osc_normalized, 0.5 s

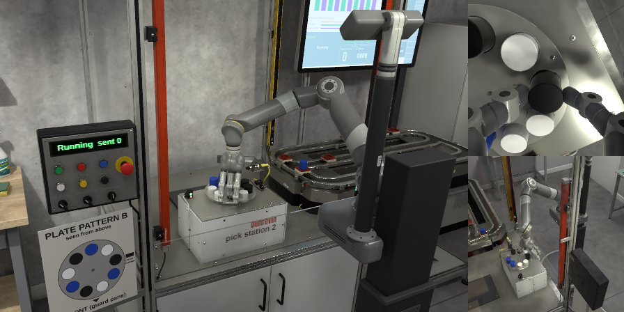R 550 306 1024, 0 0 -100, -82 58 0, 35, tips 0 -30 175, 30 94 177, 0 28 178, -30 101 174. Base. Camera -948 1052 1833, 83 -42 -36, -44 -90 3

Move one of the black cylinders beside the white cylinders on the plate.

[0.008, -0.004, -0.041, 0.000, 0.000, 0.000, 0.74, 0.000, 0.000, 0.000, 0.000, 0.000, 0.000, 0.000, 0.000, 0.000, 0.000, 0.000, 0.000, 0.000, 0.000, 0.000]
